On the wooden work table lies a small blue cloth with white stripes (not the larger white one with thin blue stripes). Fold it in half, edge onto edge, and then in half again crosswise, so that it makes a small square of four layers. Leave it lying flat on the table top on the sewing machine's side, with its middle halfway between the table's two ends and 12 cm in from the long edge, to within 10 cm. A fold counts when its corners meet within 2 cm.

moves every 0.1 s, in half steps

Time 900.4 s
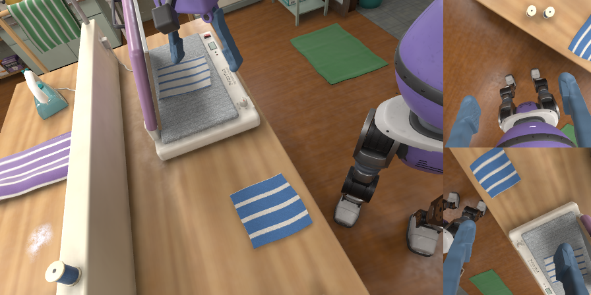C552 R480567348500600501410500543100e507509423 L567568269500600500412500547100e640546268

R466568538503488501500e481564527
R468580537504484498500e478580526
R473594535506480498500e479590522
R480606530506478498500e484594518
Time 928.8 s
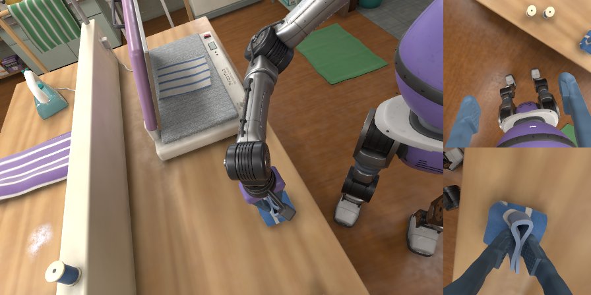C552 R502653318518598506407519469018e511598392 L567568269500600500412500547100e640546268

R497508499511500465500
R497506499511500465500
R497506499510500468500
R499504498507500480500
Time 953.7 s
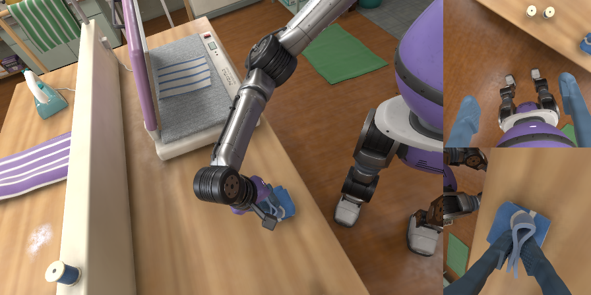C552 R502654319545588517418548469005e511596382 L567568269500600500412500547100e640546268

hold
R503500501
hold
hold
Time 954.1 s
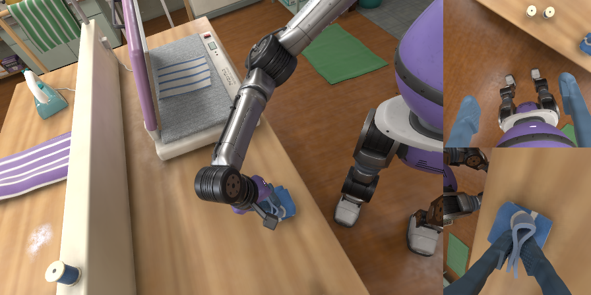C552 R503654319545588517418548469005e511596382 L567568269500600500412500547100e640546268

hold
R500500500500500500540
R500500500500500500540
R500500500500500500540
R500500500500500500540
R500500500500500500532
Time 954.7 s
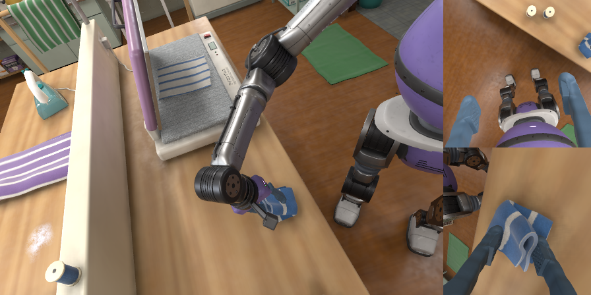C552 R503654319545588517418548469046e511596382 L567568269500600500412500547100e640546268

hold
hold
R495482498497500508500
R485456495492500523500
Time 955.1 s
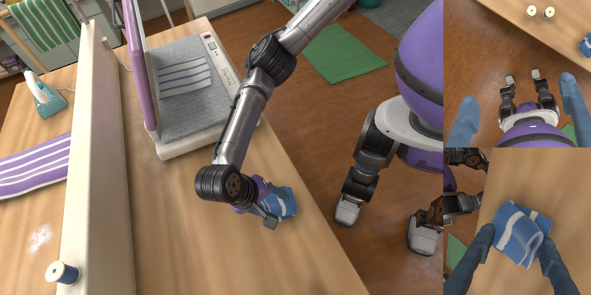C552 R502652319543589516417546469056e510596383 L566568269500600500412500547100e640546268

R488436496487500531500
R502428499488500533500
R519424505490500532500
R532422510489500531500e475462545
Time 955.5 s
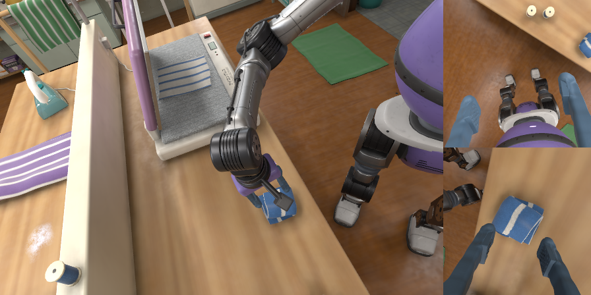C552 R503637318519598507408520466056e506592393 L567568269500600500412500547100e640546268

R545424514489500526500e473454539
R553428517490500524500e476454530
R542450513494498516500e485468515
R519478505499498507500
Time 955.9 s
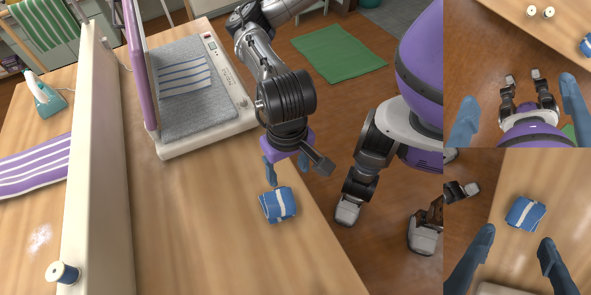C552 R512622322500600500406500465056e501583400 L567568269500600500412500547100e640545268

R504498500500500500500
hold
R498500501
hold
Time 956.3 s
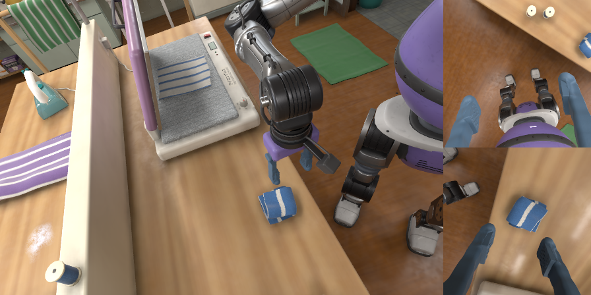C552 R513622322500600500406500465056e501582400 L567568269500600500412500547100e640545268

hold
hold
hold
hold
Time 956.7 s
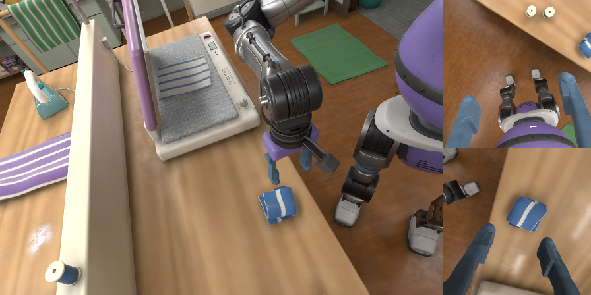C552 R513622322500600500406500465056e501582400 L567568269500600500412500547100e640545268

hold
hold
hold
hold
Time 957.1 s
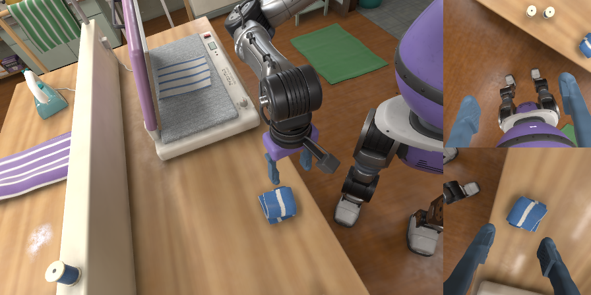C552 R513622322500600500406500465056e501582400 L567568269500600500412500547100e640545268

done
